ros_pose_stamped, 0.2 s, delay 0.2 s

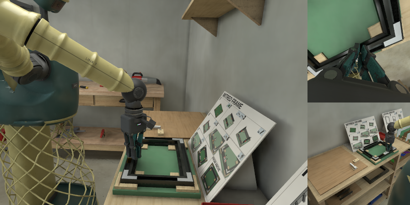R 656 -429 931, 0 0 -100, -61 -79 0, 8. Camera 814 -1078 1294, -13 96 -25, 99 14 3
pose: {position: {x: 0.6562, y: -0.4292, z: 0.9309}, orientation: {x: 0.947, y: -0.320, z: -0.002, w: 0.002}}
gripper: {position: 0.0077}

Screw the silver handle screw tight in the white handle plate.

pose: {position: {x: 0.6441, y: -0.4375, z: 0.9304}, orientation: {x: 0.756, y: -0.655, z: 0.001, w: 0.000}}
gripper: {position: 0.0053}
